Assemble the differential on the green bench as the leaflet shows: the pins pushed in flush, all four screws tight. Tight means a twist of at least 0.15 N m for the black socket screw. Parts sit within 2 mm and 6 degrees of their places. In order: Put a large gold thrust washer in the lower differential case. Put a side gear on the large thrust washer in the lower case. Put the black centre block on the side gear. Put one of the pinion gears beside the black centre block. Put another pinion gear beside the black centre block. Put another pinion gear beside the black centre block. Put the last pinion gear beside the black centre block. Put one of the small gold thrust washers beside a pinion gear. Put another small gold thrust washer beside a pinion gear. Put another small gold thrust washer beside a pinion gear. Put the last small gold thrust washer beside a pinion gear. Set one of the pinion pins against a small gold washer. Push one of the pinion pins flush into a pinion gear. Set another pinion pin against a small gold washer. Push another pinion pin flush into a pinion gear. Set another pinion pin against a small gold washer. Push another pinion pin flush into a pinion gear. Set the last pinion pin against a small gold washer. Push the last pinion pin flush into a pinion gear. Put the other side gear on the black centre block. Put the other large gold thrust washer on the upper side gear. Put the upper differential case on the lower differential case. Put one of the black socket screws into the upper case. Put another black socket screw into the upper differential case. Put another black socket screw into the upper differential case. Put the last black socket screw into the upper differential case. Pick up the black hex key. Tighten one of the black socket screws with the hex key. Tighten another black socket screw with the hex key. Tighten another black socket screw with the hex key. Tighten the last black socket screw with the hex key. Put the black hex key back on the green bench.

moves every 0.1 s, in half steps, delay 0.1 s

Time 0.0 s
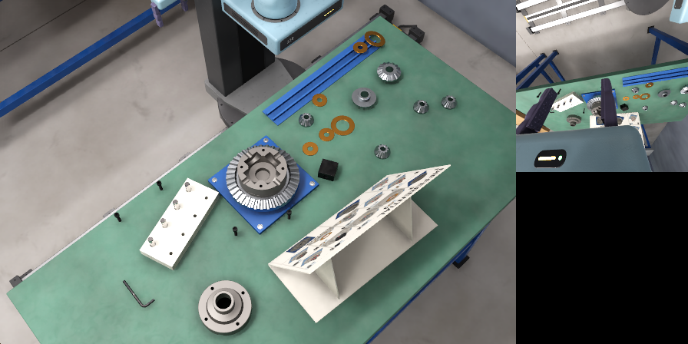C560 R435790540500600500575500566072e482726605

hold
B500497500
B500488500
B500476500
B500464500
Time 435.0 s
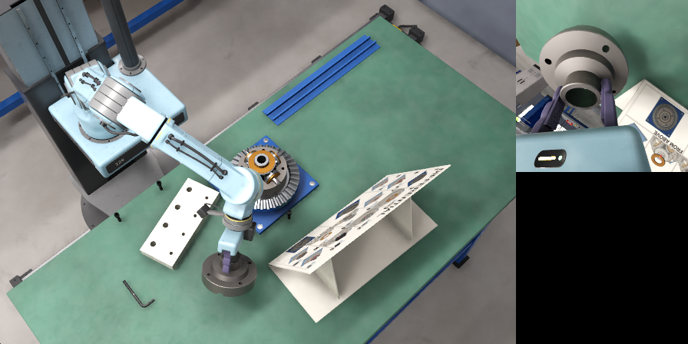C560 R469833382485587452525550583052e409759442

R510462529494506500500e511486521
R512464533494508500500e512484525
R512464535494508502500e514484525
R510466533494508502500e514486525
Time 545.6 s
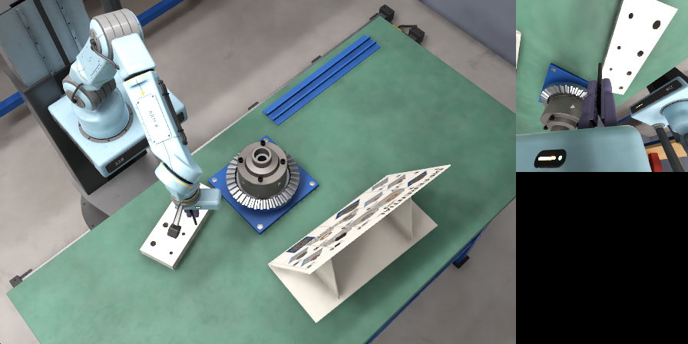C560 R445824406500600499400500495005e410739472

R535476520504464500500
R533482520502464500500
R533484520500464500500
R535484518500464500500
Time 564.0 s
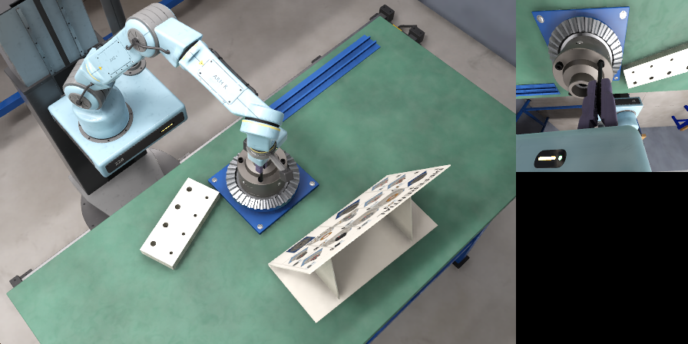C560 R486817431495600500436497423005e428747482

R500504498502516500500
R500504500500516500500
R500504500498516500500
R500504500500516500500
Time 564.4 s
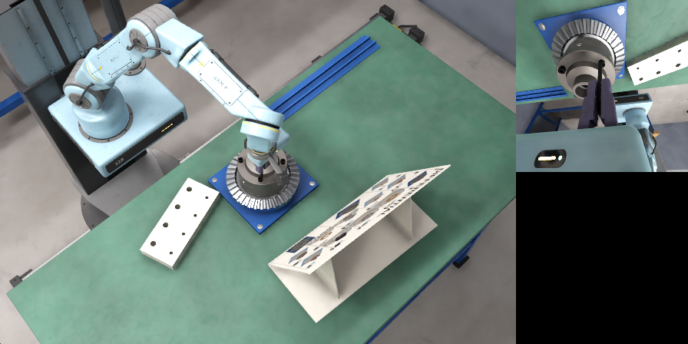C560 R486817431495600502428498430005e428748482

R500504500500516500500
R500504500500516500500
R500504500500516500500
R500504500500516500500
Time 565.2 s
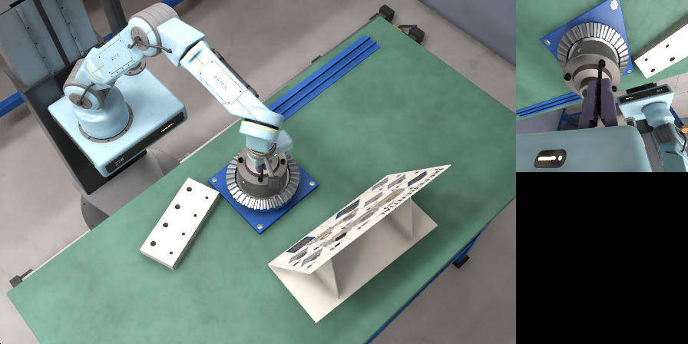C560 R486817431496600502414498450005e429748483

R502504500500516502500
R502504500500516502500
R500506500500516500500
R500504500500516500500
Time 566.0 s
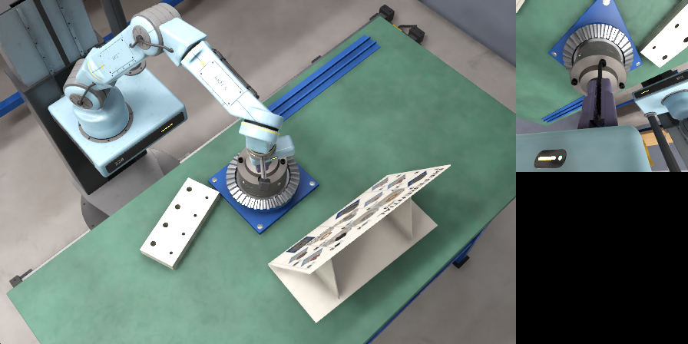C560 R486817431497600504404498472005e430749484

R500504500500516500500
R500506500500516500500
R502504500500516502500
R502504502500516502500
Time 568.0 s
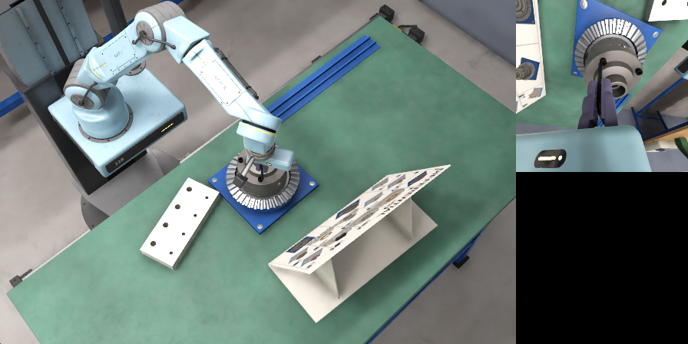C560 R486817431499600505406497534005e431749487

R500506500500516500500
R500504500500516500500
R500504500500516500500
R500504500500516500500
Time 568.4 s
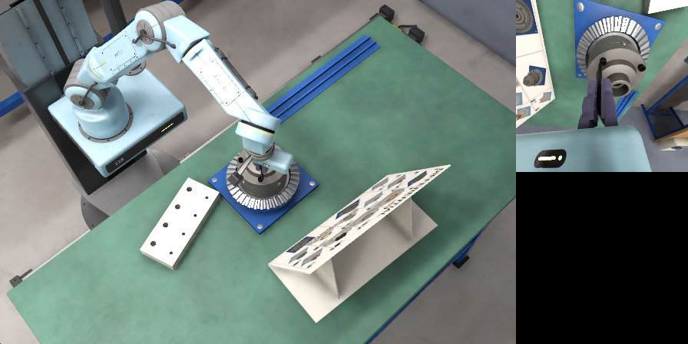C560 R486817431500600505411498545005e432749487

R500504500500516500500
R502504500500516502500
R502506500502516502500
R502504500502516500500
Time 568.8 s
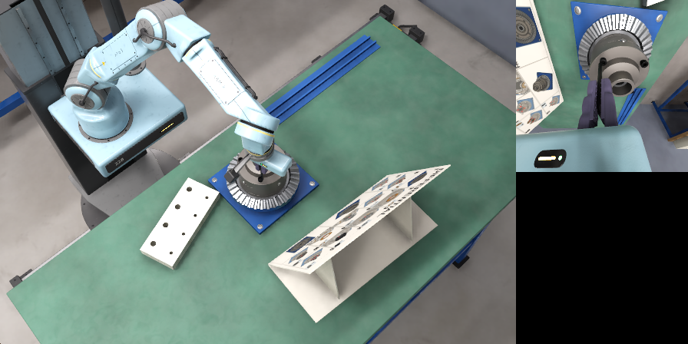C560 R486817431500600505417497555005e432750488

R502504500500516500500
R500504500500516500500
R500506500500516500500
R500506500500516500500
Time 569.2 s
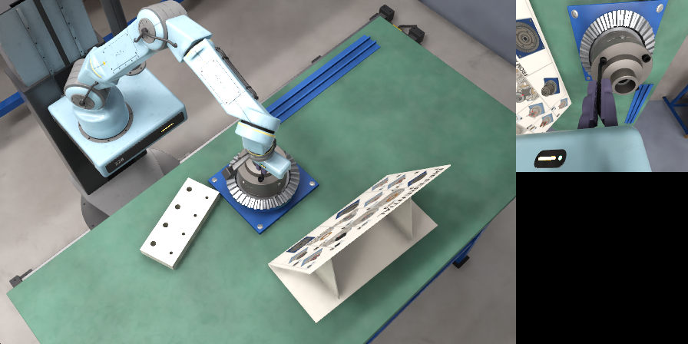C560 R486817431501600505424497565005e432750488

R500504502500516500500
R500504502500516500500
R500504500502518500500
R502506500502516502500
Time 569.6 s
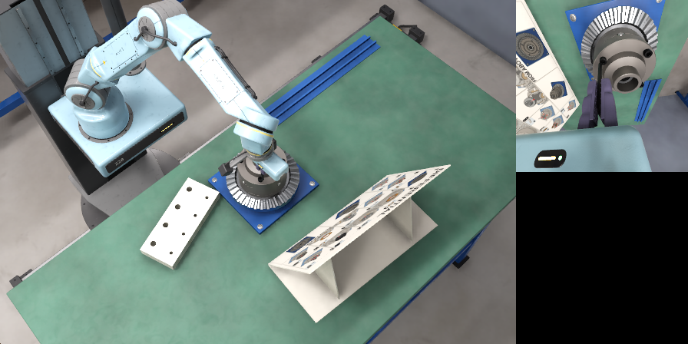C560 R486817431502600505433498574005e433750489

R502504500500516502500
R500504500500516500500
R500506500500516500500
R500504500500516500500
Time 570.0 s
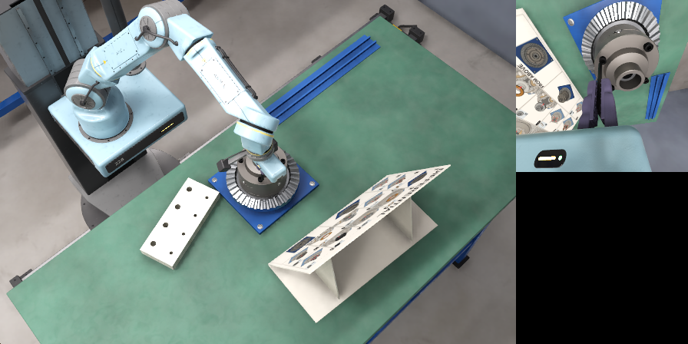C560 R486817431503600505442497581005e433750489

R500504500500516500500
R500504500500512500500
hold
hold
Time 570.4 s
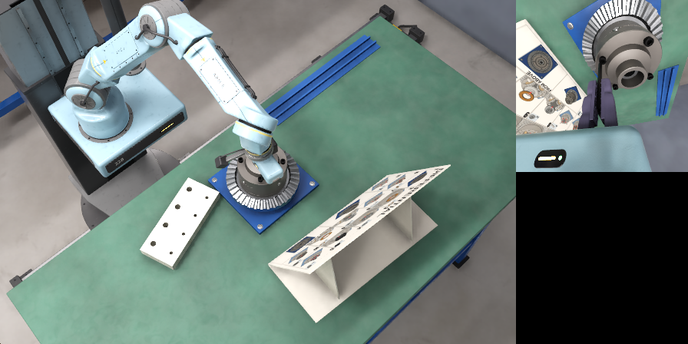C560 R486817431503600504450498587005e433750490

R500500500
R500498500
R500494500
R500494500
R500494500
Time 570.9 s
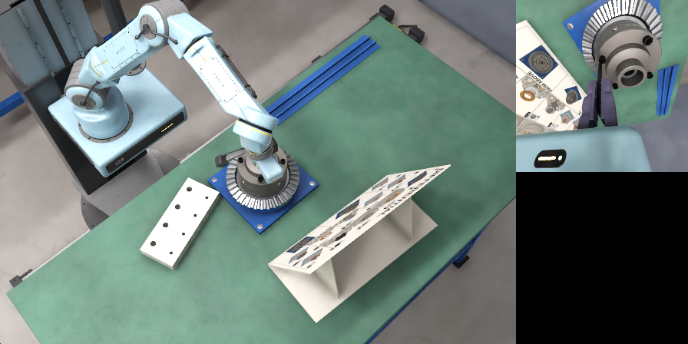C560 R486816431503600504450498587005e433750490

hold
R500498500
hold
R500500498502494500500
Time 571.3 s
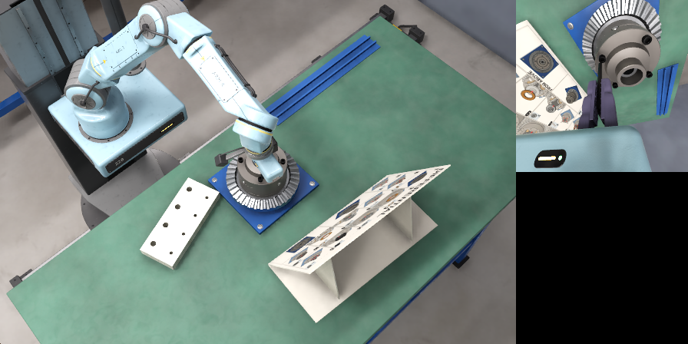C560 R486816431503600504450498587005e433750490

R500500498502464500500
R500500500500432500500
R500500502500418500500
R500500500500414500500
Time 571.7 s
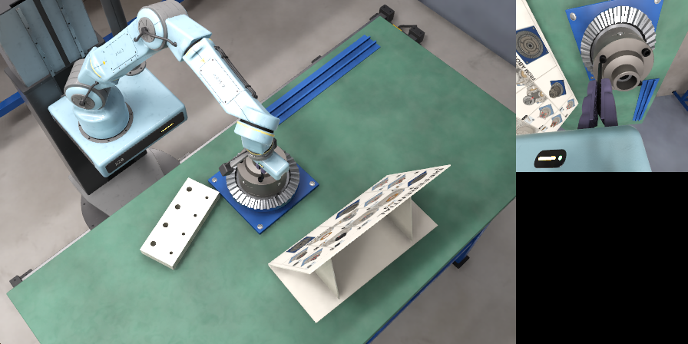C560 R486816431500600506418497557005e432750488

R500500498500416500500
R500500500500416500500
R498500500500416500500
R498500500500416500500
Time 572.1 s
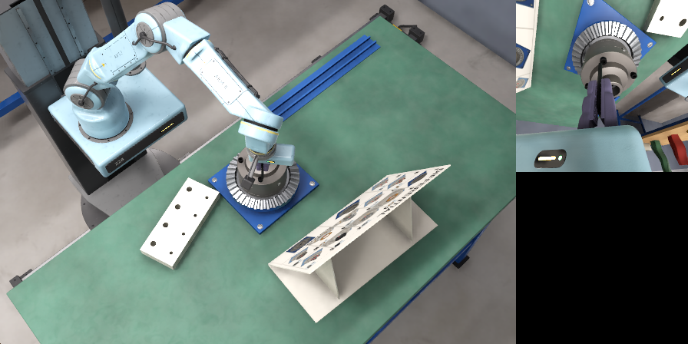C560 R486816431497600505400497496005e431749485

R498498500500414498500
R498498500500416498500
R500500498500416500500
R502500500500416502500
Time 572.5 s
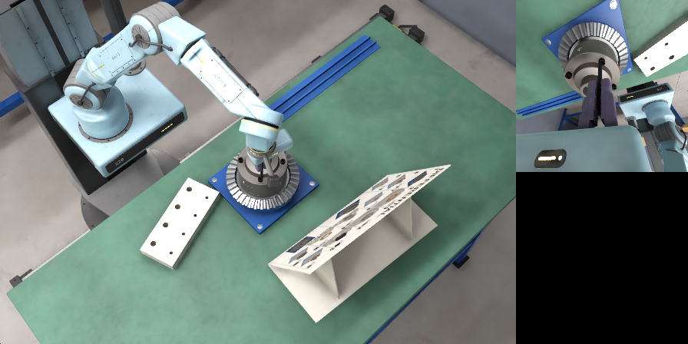C560 R486815431495600502423497436005e429748484

R500500498500416500500
R498498498500416500500e483490485
R498500498500416500500
R500500500500422500500
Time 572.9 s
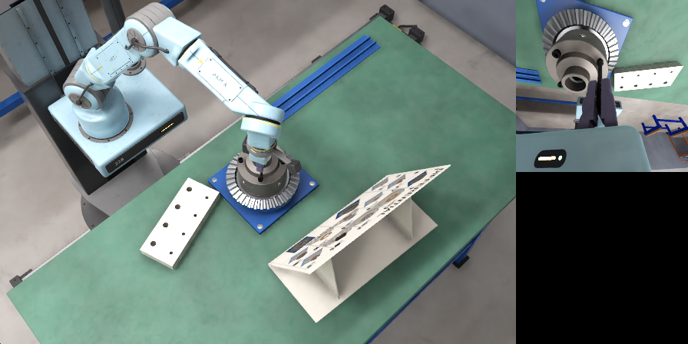C560 R485815430495600498477497403005e426746481

R500500500500450500500
hold
hold
R500500500500500500500
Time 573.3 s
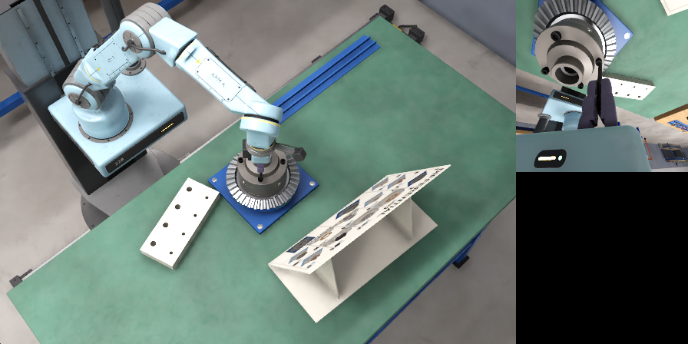C560 R485815430496600497500497400005e425746481

hold
hold
hold
R500500502
hold
R502498502
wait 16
R500502500
R500504500
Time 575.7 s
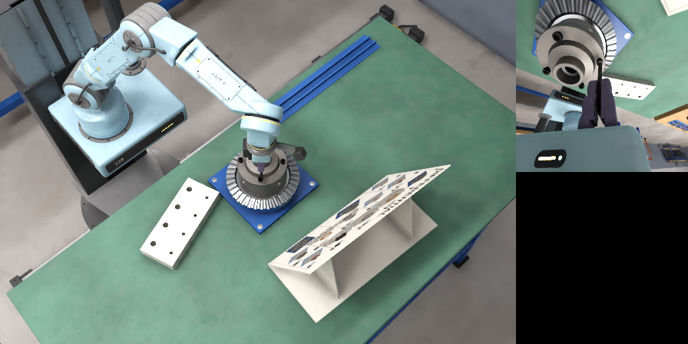C560 R486815431496600497500497400005e425746481

R500506500
R498506500
R498506500
R500504500
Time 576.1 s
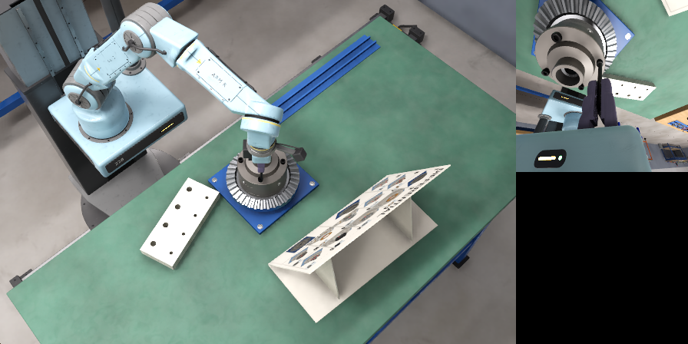C560 R485816431496600497500497400005e425746481

R502504500
R500506500
R500506500
hold
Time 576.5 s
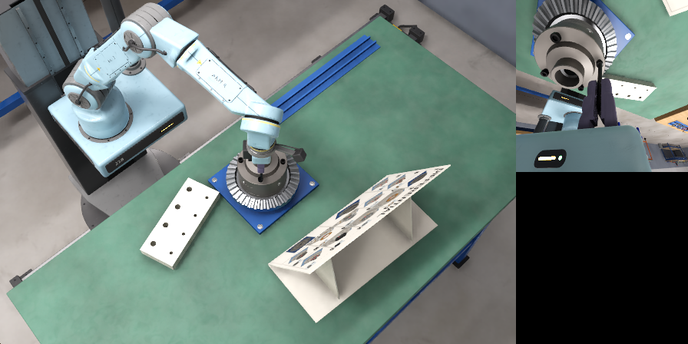C560 R486817431496600497500497400005e425746481

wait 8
R500504500
hold
R500502500
hold
R500500500
R502500498
hold
hold
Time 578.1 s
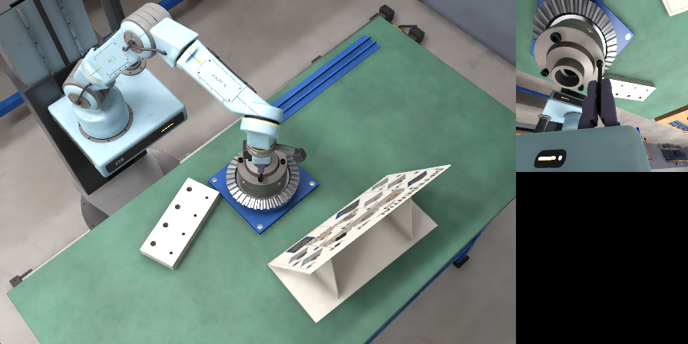C560 R486817431496600497500497400005e425746480

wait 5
R500502500
R500504500
R500506500
R500506500500504500500
R500506500500510500500
R502506498502516502500
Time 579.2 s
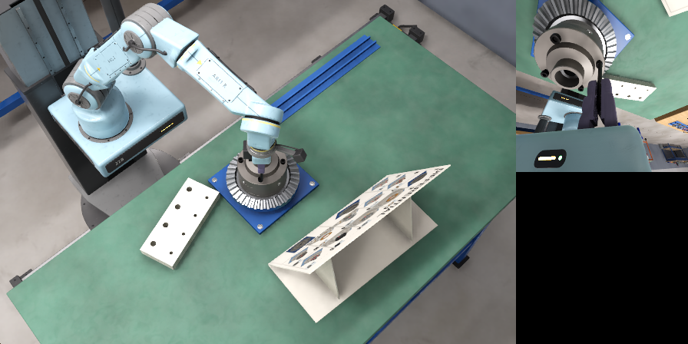C560 R486817431496600497498497400005e425746481

R502506498502518502500
R500506500500518500500
R500506502498520498500
R502506500500520500500
